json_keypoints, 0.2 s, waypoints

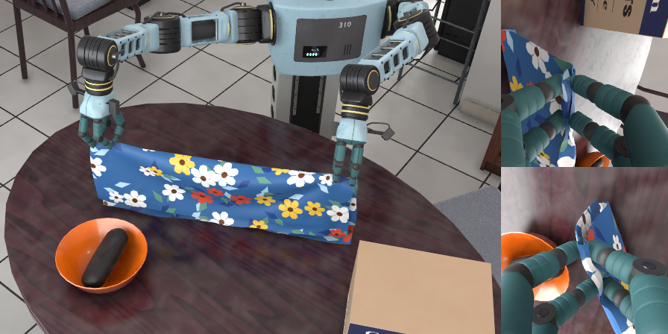R 498 -624 953, 20 -9 -98, -73 65 -21, 0, tips 18 -9 130, 19 7 131, -19 22 129, -19 7 127. L 674 -96 950, 62 -22 -75, 73 -19 66, 0, tips 18 -4 128, 19 -20 129, -19 -22 129, -19 -7 126. Camera 1665 -465 1981, -71 11 -69, 14 99 2
{"right": {"points": [473.7, -613.5, 1069.8, 505.5, -630.4, 954.9, 490.9, -617.4, 950.7], "thumb": [18.5, -8.8, 130.2], "index": [18.6, 7.0, 131.3], "middle": [-18.6, 21.8, 129.4], "ring": [-18.6, 6.9, 127.0]}, "left": {"points": [599.5, -69.9, 1040.6, 681.5, -97.7, 956.9, 666.9, -93.9, 943.8], "thumb": [18.2, -4.0, 128.2], "index": [18.6, -20.2, 128.9], "middle": [-18.6, -21.8, 129.4], "ring": [-18.6, -7.1, 126.1]}}

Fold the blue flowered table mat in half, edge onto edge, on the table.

{"right": {"points": [475.3, -609.6, 1070.2, 507.2, -626.4, 955.3, 492.6, -613.4, 951.1], "thumb": [18.9, 21.9, 109.4], "index": [18.6, -36.2, 93.1], "middle": [-18.6, -17.7, 105.5], "ring": [-18.6, 39.2, 93.7]}, "left": {"points": [600.9, -65.5, 1040.4, 682.8, -93.2, 956.7, 668.2, -89.5, 943.5], "thumb": [18.2, -28.9, 108.2], "index": [18.6, 19.8, 103.7], "middle": [-18.6, 18.8, 105.3], "ring": [-18.6, -37.9, 95.9]}}
